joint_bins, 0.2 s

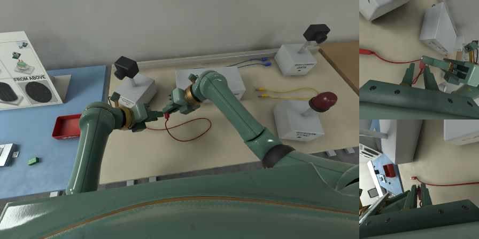R joints 24 14 -33 103 82 -94 65, 424 2 103, 9 69 -72, 9 -73 -68, 11. L joints 4 8 -18 122 65 -95 64, 396 41 117, 35 -65 -67, -1 -72 69, 24. Torso joints 377. Base. Camera 117 -8 595, 47 -6 -88, -12 -99 0

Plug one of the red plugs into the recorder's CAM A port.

122 129 134 131 122 138 128 0 130 123 123 122 123 134 124 57 128 128 128 128
